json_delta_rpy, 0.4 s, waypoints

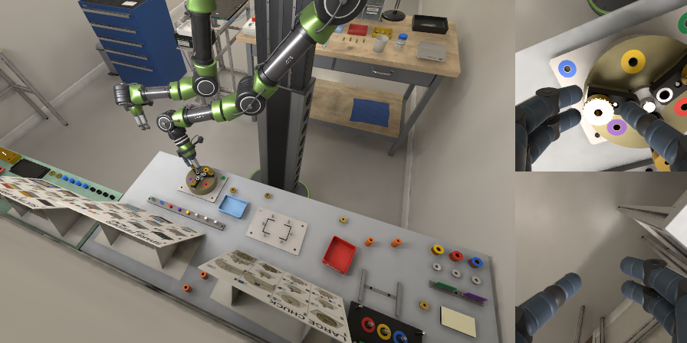R 276 -579 962, -1 0 -100, 64 77 0, 34, tips 0 -26 146, 12 25 147, -12 25 146. L 359 -206 941, 0 -1 -100, 31 95 -1, 33, tips 0 25 145, 12 -24 146, -12 -25 147. Base. Camera 762 405 1808, -48 -32 -81, -50 86 -4

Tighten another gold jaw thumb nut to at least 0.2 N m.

{"right": {"position": {"x": 0.8, "y": 0.8, "z": -0.1}, "thumb": {"thumb_x": 0.0, "thumb_y": -0.5, "thumb_z": 0.0}, "index": {"index_x": 0.0, "index_y": -0.2, "index_z": -0.1}, "middle": {"middle_x": 0.0, "middle_y": -0.6, "middle_z": -0.1}}, "left": {"position": {"x": -1.3, "y": -0.9, "z": 0.6}, "rotation": {"roll": 0.6, "pitch": 0.4, "yaw": 42.7}, "thumb": {"thumb_x": 0.0, "thumb_y": -1.1, "thumb_z": -0.4}, "index": {"index_x": 0.0, "index_y": 0.4, "index_z": -0.1}, "middle": {"middle_x": 0.0, "middle_y": 0.1, "middle_z": 0.1}}, "base": {"forward": 0.4, "left": -0.6, "turn_left": 0.0}}
